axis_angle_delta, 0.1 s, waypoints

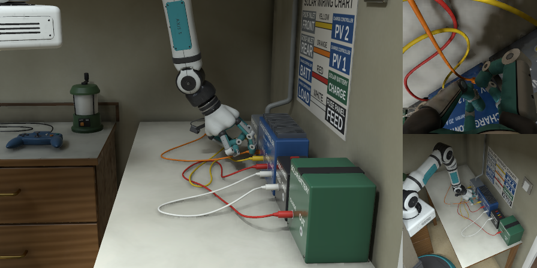R 652 -8 46, 52 -24 -82, 74 -34 58, 40, tips 0 28 100, 26 -8 108, 17 23 147, -16 22 147, -25 -8 109. Base. Camera -28 -1052 456, 45 85 -28, 89 -46 0

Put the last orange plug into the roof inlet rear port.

position: -0.2 0.1 0.6; rotation: 0.17 0.68 -0.71 0.8; gripper: 3.9; thumb: 0.0 0.0 0.0; index: 0.0 0.0 0.0; middle: 0.0 0.0 -0.1; ring: 0.0 0.0 0.0; little: 0.1 0.0 0.0
base: 0.0 0.0 0.0
